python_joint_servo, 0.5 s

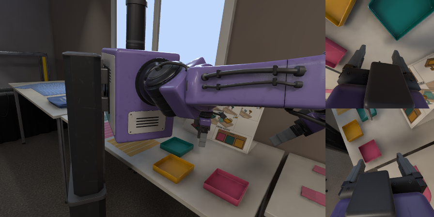R joints 129 70 45 98 -12 -88 -61, 470 -278 246, -11 63 -77, 99 17 0, 94. L joints 61 30 101 111 27 116 9, 406 48 84, 0 0 -100, 49 87 0, 79. Torso joints 785. Base. Camera -112 -601 473, 40 87 -29, 92 -40 8
right.servo_j([2.244, 1.216, 0.782, 1.719, -0.214, -1.539, -1.059])
right.gripper.move(0.094)
left.servo_j([1.073, 0.528, 1.759, 1.930, 0.470, 2.030, 0.152])
left.gripper.move(0.079)
torso.move(0.785)
base.move(0.000, 0.000, 0.000)

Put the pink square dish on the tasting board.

right.servo_j([2.240, 1.215, 0.781, 1.718, -0.215, -1.535, -1.064])
left.servo_j([0.999, 0.294, 1.782, 1.843, 0.302, 2.150, 0.594])
left.gripper.move(0.060)
torso.move(0.786)
